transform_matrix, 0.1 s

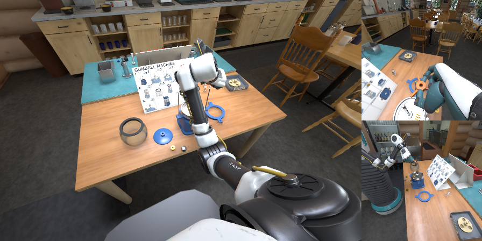R 523 -392 332, 55 -5 -83, -9 -100 -1, 10, tips 18 29 107, 18 63 109, 6 45 63, -10 42 56, -22 41 51. Base. Head -25 48. Camera 84 -37 711, 57 -28 -77, -42 -91 2
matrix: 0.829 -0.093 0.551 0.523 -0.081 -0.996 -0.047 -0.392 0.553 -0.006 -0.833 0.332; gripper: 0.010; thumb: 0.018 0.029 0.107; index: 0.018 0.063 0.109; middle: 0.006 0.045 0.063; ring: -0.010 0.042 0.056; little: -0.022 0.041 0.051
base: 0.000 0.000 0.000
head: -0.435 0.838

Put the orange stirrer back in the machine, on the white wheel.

matrix: 0.826 -0.109 0.554 0.551 -0.094 -0.994 -0.056 -0.356 0.556 -0.005 -0.831 0.330; gripper: 0.000; thumb: 0.018 0.032 0.104; index: 0.020 0.054 0.104; middle: 0.007 0.044 0.063; ring: -0.010 0.042 0.057; little: -0.021 0.041 0.052
head: -0.432 0.839
